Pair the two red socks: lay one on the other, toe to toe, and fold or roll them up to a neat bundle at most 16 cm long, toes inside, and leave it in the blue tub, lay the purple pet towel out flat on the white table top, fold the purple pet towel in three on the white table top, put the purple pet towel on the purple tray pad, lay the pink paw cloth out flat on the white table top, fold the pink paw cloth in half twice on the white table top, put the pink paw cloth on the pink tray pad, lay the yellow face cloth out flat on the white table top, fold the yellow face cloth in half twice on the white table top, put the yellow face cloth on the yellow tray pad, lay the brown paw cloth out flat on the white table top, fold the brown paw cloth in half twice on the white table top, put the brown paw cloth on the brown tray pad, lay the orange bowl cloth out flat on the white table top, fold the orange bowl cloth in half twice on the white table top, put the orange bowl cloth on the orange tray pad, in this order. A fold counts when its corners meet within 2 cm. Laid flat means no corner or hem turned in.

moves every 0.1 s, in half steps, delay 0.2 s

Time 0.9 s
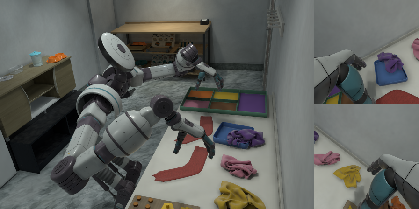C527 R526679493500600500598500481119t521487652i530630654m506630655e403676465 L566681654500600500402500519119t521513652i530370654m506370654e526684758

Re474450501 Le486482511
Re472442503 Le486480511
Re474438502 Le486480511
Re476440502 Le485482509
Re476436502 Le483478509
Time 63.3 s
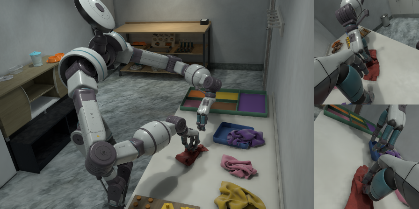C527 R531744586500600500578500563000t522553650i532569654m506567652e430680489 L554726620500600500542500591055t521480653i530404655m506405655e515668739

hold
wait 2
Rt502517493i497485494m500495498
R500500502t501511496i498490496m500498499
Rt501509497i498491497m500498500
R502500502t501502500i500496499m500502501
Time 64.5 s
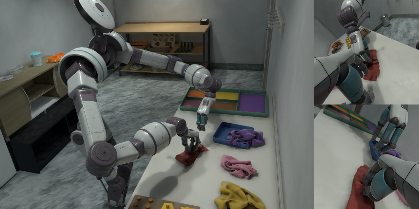C527 R531745586500600500578500563010t521543652i530574654m506574654e430681490 L554726620500600500542500591055t521480653i530404655m506405655e515668739

hold
Rt500498500i500502500m500502500
R500498500t500495500i500505500m500505500
R500492500t500499500i500501500m500501500
R500484500t500497500i500503500m500503500
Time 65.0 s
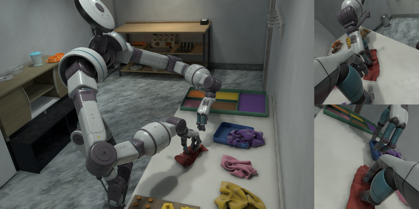C527 R531744586500600500578500563029t521533653i530583655m506583655e430680489 L554726620500600500542500591055t521480653i530404655m506405655e515668739

R500468498t500495500i500505500m500505500
R497442496m500506500
R492434489500504500500 L500500500500504500500t500501500i500499500m500499500
R482452477500508500500 L499502496500510500500
R467476461500512502500 L499504492500514500500t500502500m500498500
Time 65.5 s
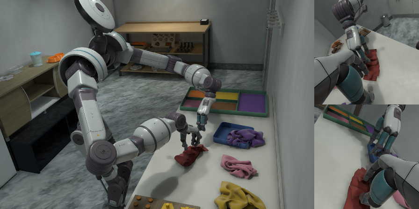C527 R531735586501600500578499562040t521528653i530588655m506589655e431678488 L554726620500600500543500590055t521480653i530404655m506405655e515668739

R456486443500512502500 L500504488500514500500i500499500
R447488428500512500500 L499504484500514500500i500499500
R442490421500514500500 L499506480502514500500
R442490423500514500500 L496508478502516500500t500502500i500498500m500498500
R447488428500514502500 L496510474500520500500
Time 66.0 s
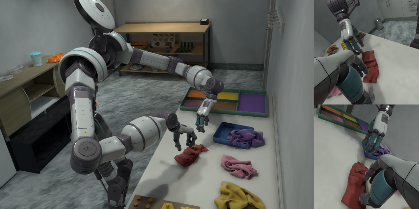C527 R518729570500600500585500552042t521527653i530589655m506589655e414665477 L554727616500600500554500584058t521481653i530403655m506403655e517669733

R452490435500512502500 L493516469500524500500t500503500i500497500m500498500
R458490442500512500500 L491520461500528500500i500498500
R465490449500510500500 L489520459502526500500i500498500m500498500
R471492460500508502500 L488518464502520500500e514500451
R481494473 L492512475500514500500
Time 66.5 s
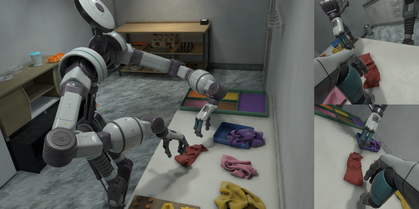C527 R506726554501600500591499543042t521527653i530589655m506589655e396648470 L552731608500600500571500570064t521484653i530400655m505400655e521671720

R492498489
L500502498500502500500
hold
R500500500 L500500500
R503502504 L500498502500496500500t500501500
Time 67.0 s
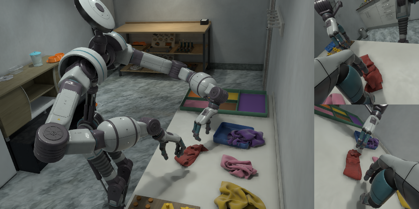C527 R504725550500600500591500541042t521527653i530589655m506589655e393643470 L551733604500600500576500565065t521484653i530399655m505399655e522671716

R508506513 L501496508500492500500
R514512524500496498500 L503492516500486500500t500502500i500498500m500498500
R522516535502494498500 L504490522500478500500
R528520542502492498500m500499500 L504486526500474500500t500503500i500497500m500498500
R528522544500492498500 L505484530500472500500
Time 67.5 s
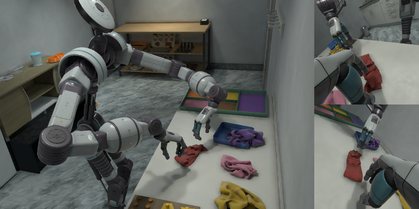C527 R507728555501600501590499543042t521527653i530589655m506589655e397649471 L551731607500600500569500573068t521486653i530398655m505398655e521671721

R528522542500492498500t500501500i500499500 L505482530498470500500t500503500i500498500m500498500
R525522540502490498500 L505484530498468500500
R523522537502490498500m500499500 L503484530500468500500t501502500i500498500m500497500e483488556
R520522531501490496500 L503484532500468500500t501502500i500498500
R517522526501492496500t500501500 L504484532500468500500t500502500i500498500m500498500
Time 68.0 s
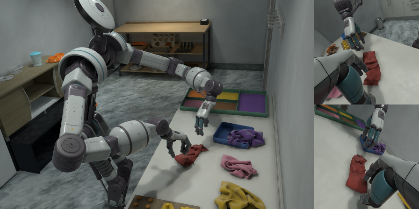C527 R514733566502600502586497550040t521528653i530588655m506588655e406662475 L552727615500600500546500589073t521489653i530395655m505395655e517669735

R512522520502492498500 L504486532498470500500t500502500i500498500m500498500
R511522516502492498500 L503484530498470500500t500502500i500498500m500498500
R510520508500494498500 L505484532500468500500t500503500i500497500m500497500
R505520505500496500500 L503484532500468500500
R503516504500496500500 L504484534500470500500t500503500i500497500m500497500
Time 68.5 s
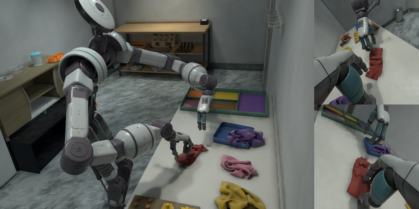C527 R517739571504600503582495556039t521529653i530588655m506588655e410667478 L553723623500600500518500598079t521492653i530392655m505392654e511667748

R503518504 L502486534500470500500e478482547
R504518501 L502486534500470500500t500503500i500497500m500497500
R502520502 L502488532500470500500
R502522502 L503490528498472498500t500503500i500498500m500498500
R500524500500498500500 L504492522500476498500
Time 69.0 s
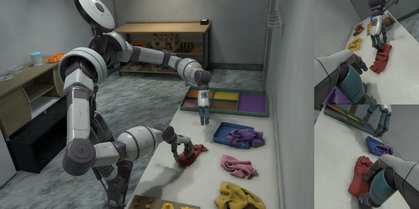C527 R518744571504600503581495558039t521529653i530588655m506588655e412670479 L554719632500600500490500600087t521495653i530388655m505388654e505663759

R500526500 L502492514500482500500
R500522500 L501496508500488500500
R500514500
L500500502
hold
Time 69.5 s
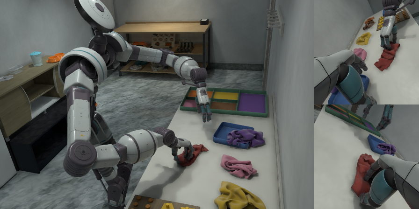C527 R518749572504600503581495559038t521529653i530587655m506587654e412672480 L555717635500600500476500597089t521497653i530387655m505387654e502662763

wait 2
Rm500501501
Rt500501500i500499500
Rt501508499i500495499m500498500
Rt501516497i500490498m500495499
Rt502519495i500487497m500494498
Rt502523493i499484496m500492498
